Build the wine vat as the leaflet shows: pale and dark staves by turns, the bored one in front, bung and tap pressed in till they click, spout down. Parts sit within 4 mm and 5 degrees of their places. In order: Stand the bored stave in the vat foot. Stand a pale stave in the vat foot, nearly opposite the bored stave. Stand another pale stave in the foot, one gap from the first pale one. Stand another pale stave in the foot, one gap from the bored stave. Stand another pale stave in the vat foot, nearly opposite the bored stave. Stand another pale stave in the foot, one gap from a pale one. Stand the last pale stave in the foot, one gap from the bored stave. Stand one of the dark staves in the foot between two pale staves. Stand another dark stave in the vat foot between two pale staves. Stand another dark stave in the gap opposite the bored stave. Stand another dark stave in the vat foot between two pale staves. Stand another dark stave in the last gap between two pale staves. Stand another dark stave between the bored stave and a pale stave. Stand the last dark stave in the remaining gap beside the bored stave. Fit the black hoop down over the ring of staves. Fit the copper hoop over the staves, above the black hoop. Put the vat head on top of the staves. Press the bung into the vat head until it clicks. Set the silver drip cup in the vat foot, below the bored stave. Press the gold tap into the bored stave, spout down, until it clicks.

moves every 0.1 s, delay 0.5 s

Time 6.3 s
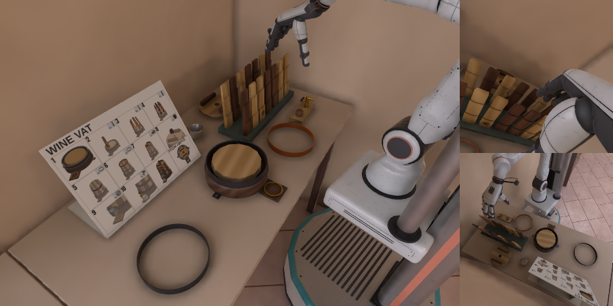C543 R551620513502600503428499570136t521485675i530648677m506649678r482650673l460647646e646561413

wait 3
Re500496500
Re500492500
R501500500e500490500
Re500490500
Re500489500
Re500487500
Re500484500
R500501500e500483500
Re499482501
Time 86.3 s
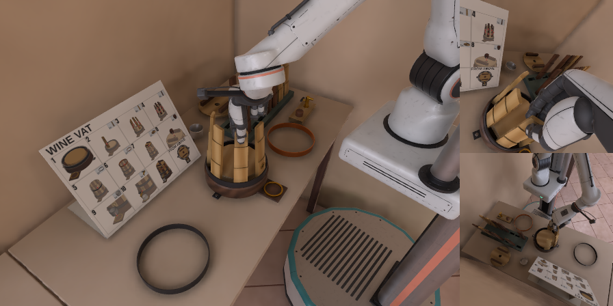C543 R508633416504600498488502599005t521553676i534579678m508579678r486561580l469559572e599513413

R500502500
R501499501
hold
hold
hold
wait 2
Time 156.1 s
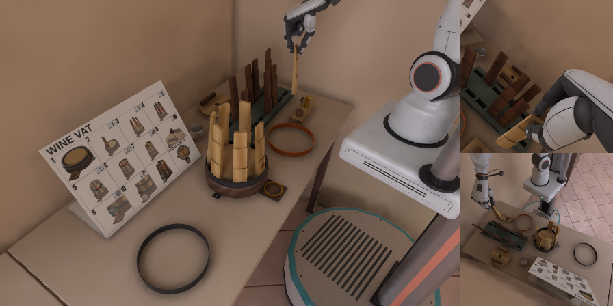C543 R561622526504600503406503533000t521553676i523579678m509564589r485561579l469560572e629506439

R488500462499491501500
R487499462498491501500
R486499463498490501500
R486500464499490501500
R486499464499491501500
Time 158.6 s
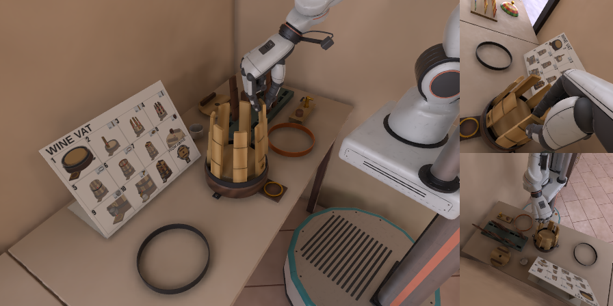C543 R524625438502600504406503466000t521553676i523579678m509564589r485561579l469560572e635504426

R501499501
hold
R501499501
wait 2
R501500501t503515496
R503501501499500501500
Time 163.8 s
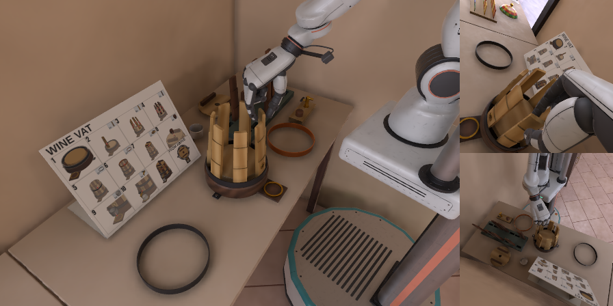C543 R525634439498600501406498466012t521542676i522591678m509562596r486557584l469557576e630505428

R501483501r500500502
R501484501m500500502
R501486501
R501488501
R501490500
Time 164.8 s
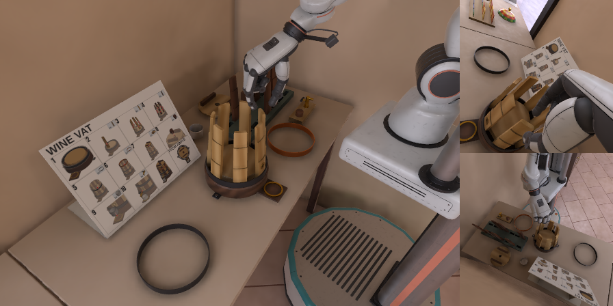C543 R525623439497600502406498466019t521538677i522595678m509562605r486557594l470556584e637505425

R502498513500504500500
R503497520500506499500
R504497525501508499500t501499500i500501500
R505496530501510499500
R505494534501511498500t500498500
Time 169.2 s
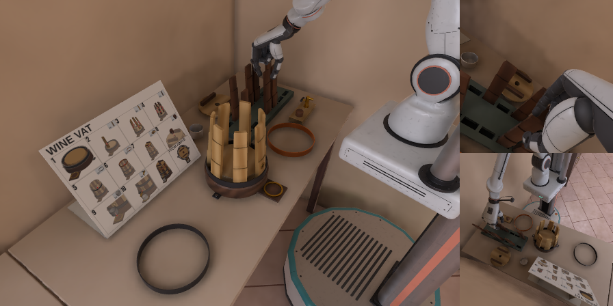C543 R535643520506600500415505552019t521538677i522595678m509561605r486557594l469556584e615510449

Rt500505500i500494500
Rt499505500i500494500
Rt499505500i500493500
Rt500503499i501495499
Rt501508497i502490496m500500497r500501497l501500498
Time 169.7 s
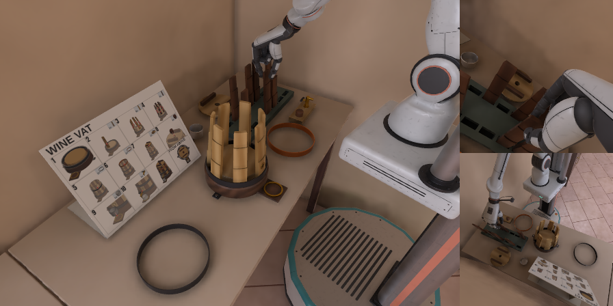C543 R535643520506600500415505552006t522546677i523585679m509561605r486557594l469556584e615510449

Rt502514495i503486494m500499495r500500496l501501496
Rt502516495i502485494r500500496
Rt501516495i502484494m500500495r500500496l501501496
Rm500500495r500500496l501501497
Rt502516495r500501496l500501497
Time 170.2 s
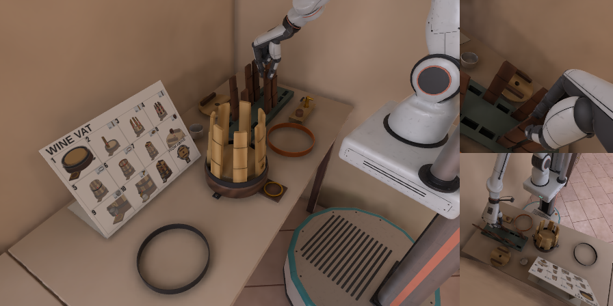C543 R535643520506600500415505552000t521550677i523579680m509561605r486557594l469556584e615510449

Rm500500496r500501496l500501497
R501497500m500500496r500501496l500501497
R501493500
R501488500m500501496r500501497l500501497
R501484501
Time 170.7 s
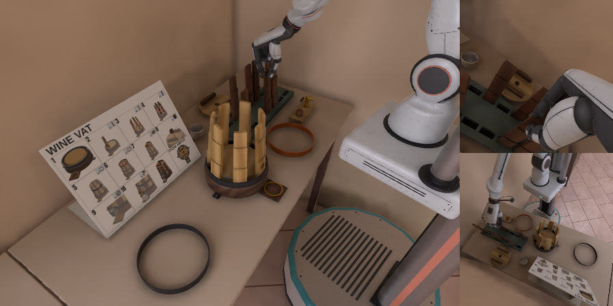C543 R535643520506600500415506552000t521551676i523578678m509561598r486557587l470557579e615510449

R503480499m500501497r499502498l500501498
R506476496500498501500m500502498r499502498
R513476491500496501500
R522480484500494501500
R525485478500491501500
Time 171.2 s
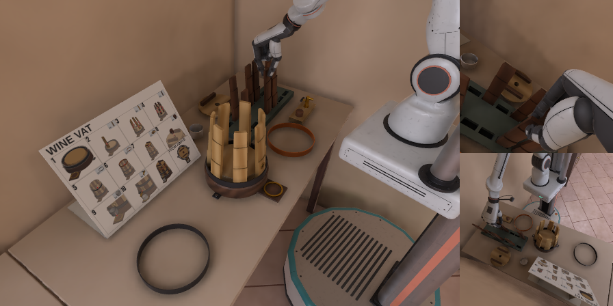C543 R535641520506600500415505552000t521552676i523578678m509562592r486558582l470559574e616509448

R522488476499487501500
R513490476499485501500
R505493479499485501500
R498494480499485501500
R494497481498484500500
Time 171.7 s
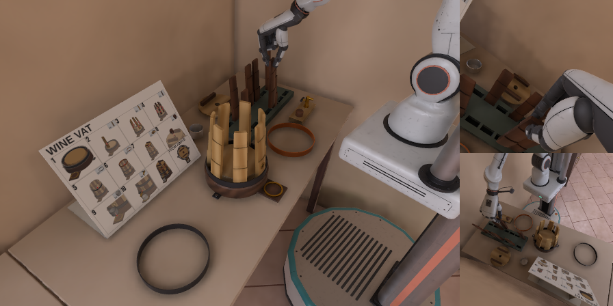C543 R540630516505600501412504548000t521551676i523578678m509564589r486560580l469560572e624506440

R492498482498484500500
R492498482499485501500
R492498483499485501500
R492498484499484501500
R491498484499484501500
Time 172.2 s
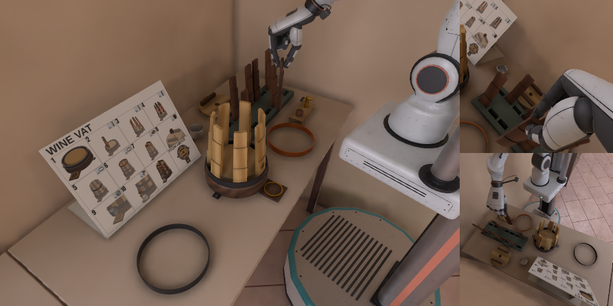C543 R546624504502600503403501523000t521552676i523578678m509564589r486560580l469560572e631505431

R492497484499485501500
R492497484499485501500
R492498484498485501500
R492499483498484500500
R492498483499484501500
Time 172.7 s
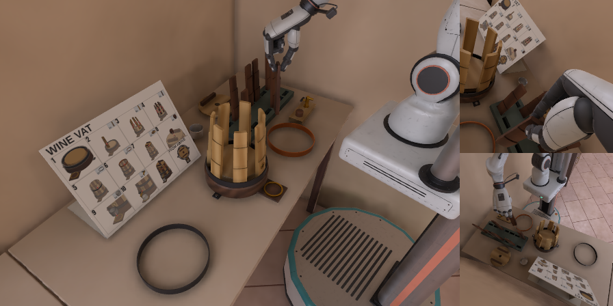C543 R541623494500600503400500494000t521551676i523578678m509564589r486560580l469560572e629505433

R492498483499485501500
R492498484499485501500t504516495r500501499
R492498485499485501500
R491498484499485501500
R491497485499485500500
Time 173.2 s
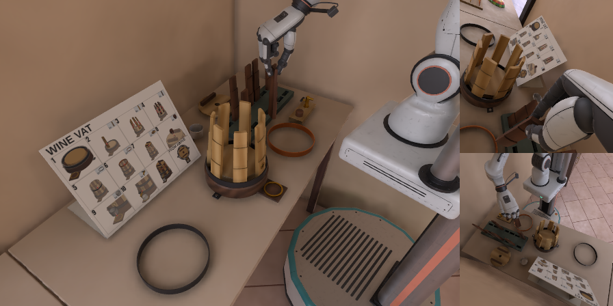C543 R537622485499600502406500466000t521551676i523578678m509564589r486560580l469560572e626506436

R491497486499485500500
R491498486499485501500
R490499486499485501500
R489499488499485500500
R488500490499484500500
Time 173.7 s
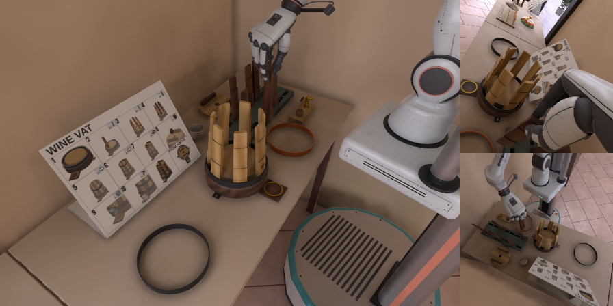C543 R533622476497600501420498440000t522551676i523578678m509564589r486561579l469560572e621507439

R488500492499485501500
R487500493499485500500
R486500493499485500500
R486500493500485500500
R486500494500485500500
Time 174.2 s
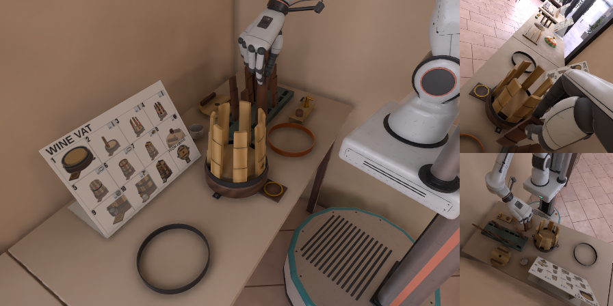C543 R527621468497600500441498420000t522551676i523578678m509564589r486561579l469560572e614509443

R485499496499486500500
R484500498499485500500
R485500500500485500500
R485500499500486500500
R486501498500488500500
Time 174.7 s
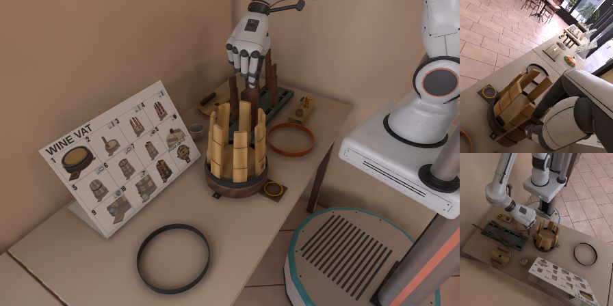C543 R520621464497600498467498406000t522551676i523578678m509564589r486561579l469560572e603513448

R488502496500490501500
R491503492500491501500
R493502491500493500500
R494501492500495500500
R496500495500497500500
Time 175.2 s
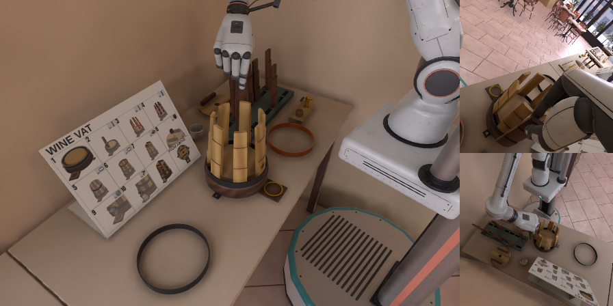C543 R511621463498600497494497400000t522551676i523578678m509564589r486561579l469560572e591521452

hold
hold
hold
hold
hold
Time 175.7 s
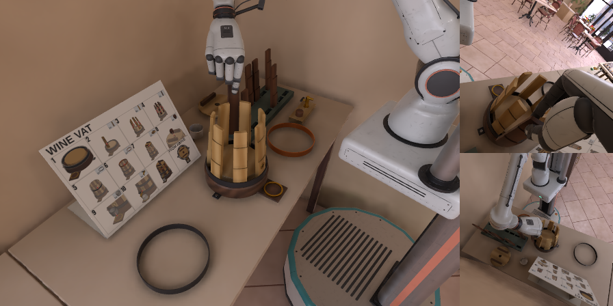C543 R505623460498600497510497401000t522551676i523578678m509564589r486561579l469560572e583526452

R502499501
hold
hold
hold
hold
R502499498500500501500
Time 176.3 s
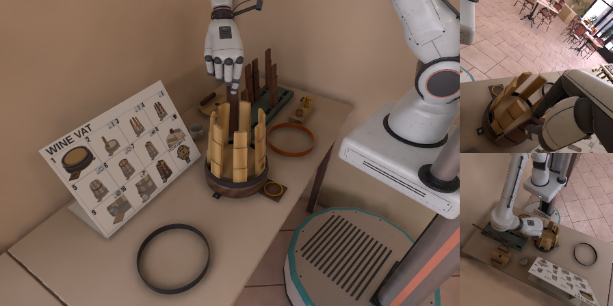C543 R505623459498600497511497401000t522551676i523578678m509564589r486561579l469560572e583526452

R503500497
R503500496501500501500
R503501496
R503501495501501502500
R503501495
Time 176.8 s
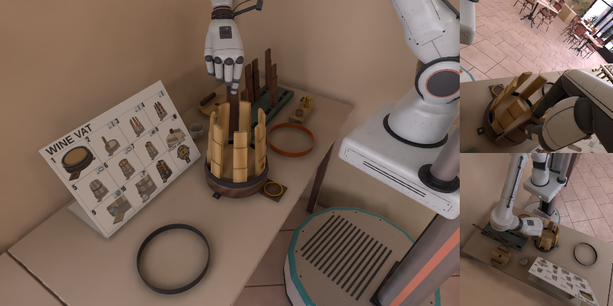C543 R505623459498600497511497401000t522551676i523578678m509564589r486561579l469560572e583526452

R503501495
R502501495
R501502495
R501501495
R502501496
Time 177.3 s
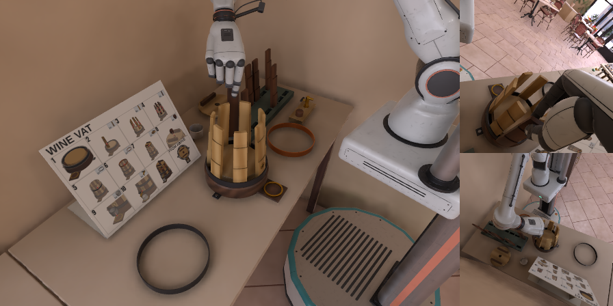C543 R506624457496600498511499401000t522551676i523578678m509564589r486561579l469560572e585524450

R503500497
R502499498
hold
hold
hold
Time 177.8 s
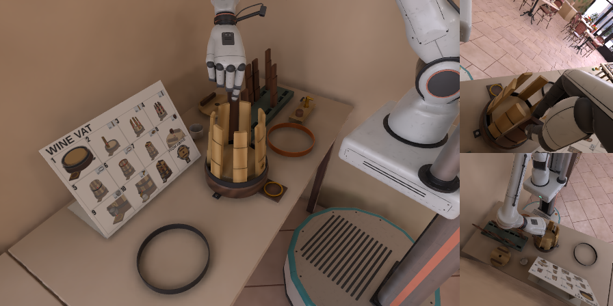C543 R506626455496600498510499401000t522551676i523578678m509564589r486561579l469560572e585524449

R502499499
R502500498501500500500
R501501496501501500500
R501502495501501501500
R502502496
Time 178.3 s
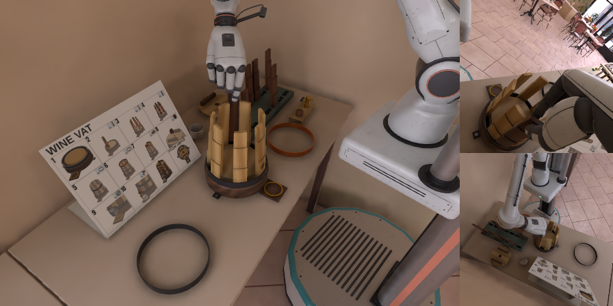C543 R506626454496600498510499401000t522551676i523578678m509564589r486561579l469560572e585523449

R502502498501501500500
R502503499
R502504499
R502504499
R502503500501500501500
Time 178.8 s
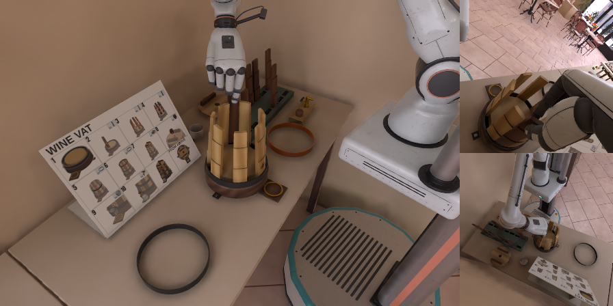C543 R506627452496600500509500400000t522551676i523578678m509564589r486561579l469560572e585523448

R501503500
R501503499
R502504499
R502504500
R502503500
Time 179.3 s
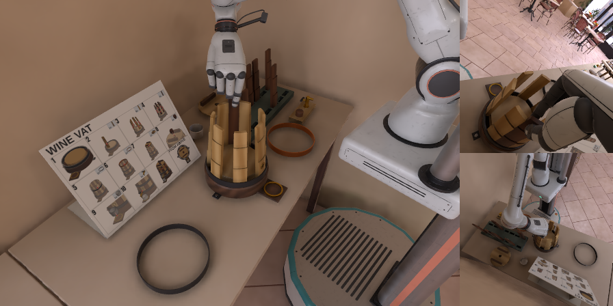C543 R506630452496600501508501400000t522551676i523578678m509564589r486561579l469560572e585523448

R501502500
R501501500
R501500500
hold
hold
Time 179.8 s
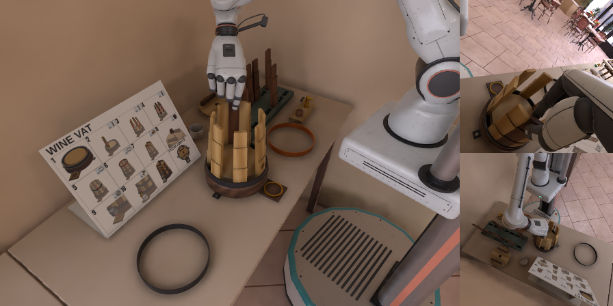C543 R506632451495600501509502400000t522551676i523578678m509564589r486561579l469560572e585523448

Rt501510497i501490497
Rt500502499i500498499
Rt500499500i500501500
Rt500499500i500501500
Rt501498500i500502500
Ri500502500
Rt500493500i499509500m500500503r500499502l500499502
Rt499491500i498511500m500498509r500495505l501497507
R502499500t499494500m500499506r500497509l500498505
Rm499498509r500499505l501498507
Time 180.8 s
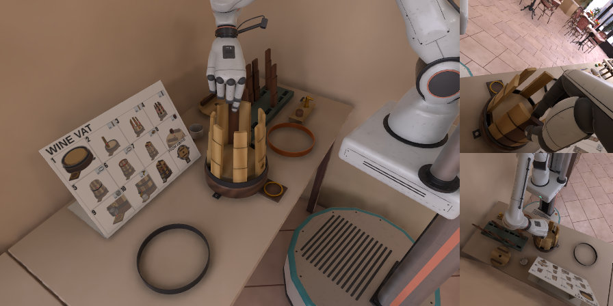C543 R506633451495600501509502400001t522549677i523580679m509564589r486561579l469560572e584524448

Rm499499507r500500503l501499506
Rm500499507r500500503
R501498500t500498500i500502499
R501495499t500497500i500503499m500501503r500500503l500499502
R502491499i500503500r500500503
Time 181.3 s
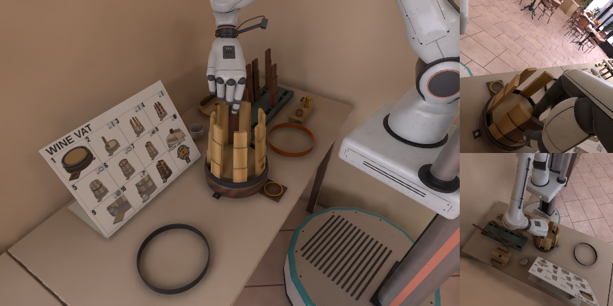C543 R506634451495600501509502400015t521541677i521591678m509563596r486557586l469557578e584524448

R502487499r500500503
R502484499
R501483500
R501483500r500500501
R502485500
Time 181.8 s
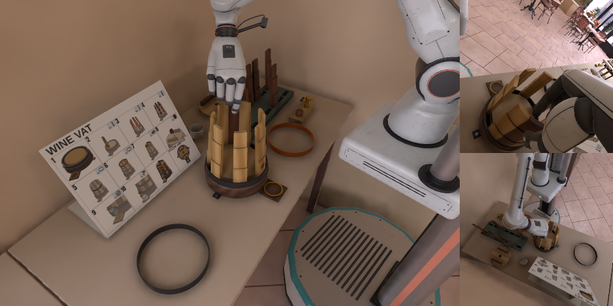C543 R506632451495600501509502400018t521539677i521594678m509562605r486557591l469555584e585523448

R502488500
R502491500
R502493500
hold
hold
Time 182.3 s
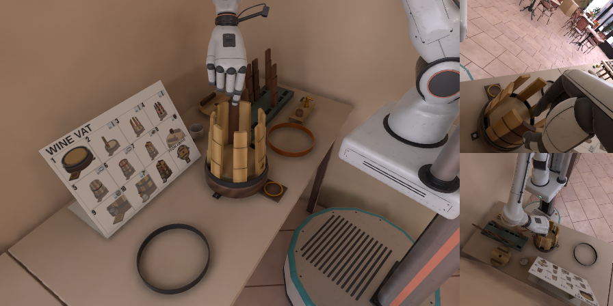C543 R506624451495600502509502400019t521538677i521595678m509562606r486557593l469555585e587521446

hold
R503499503500502500500
R504498506500504500500
R506497509500507500500
R508498511500510500500t500499500
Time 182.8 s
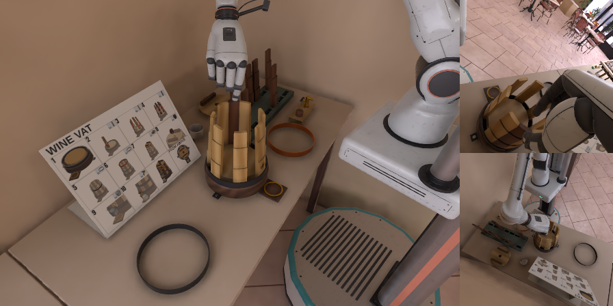C543 R506621451495600501509502400020t521538677i521595678m509562606r486557594l469555585e589520446

R510498515500513500500
R512498519500515500500
R511497519500515499500
R510497519501515499500i500501500
R510497519501515500500
R511496519500515500500
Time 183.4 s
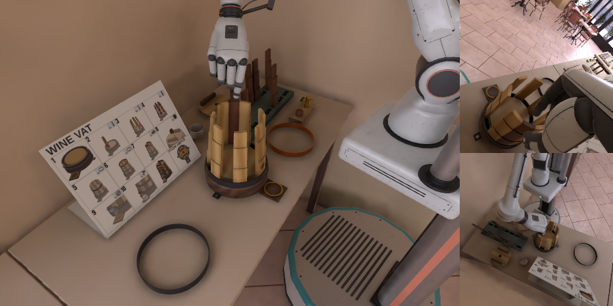C543 R508621454496600502498502400020t521538677i521595678m509562606r486557594l469555585e591519447

R512496519500515500500
R511497519501515500500t500499500
R511497519501515500500
R511497519501515500500
R511497519501515500500
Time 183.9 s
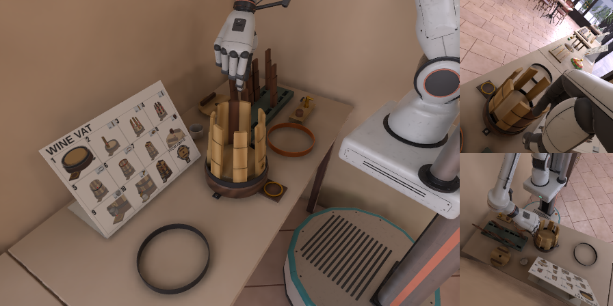C543 R513620464498600503470502405021t521537677i522596678m509562606r486557594l469555585e599515448

R510498519500516500500i500501500
R511499520500516500500
R512499520501515500500
R512500519501515499500
R511500518501515499500
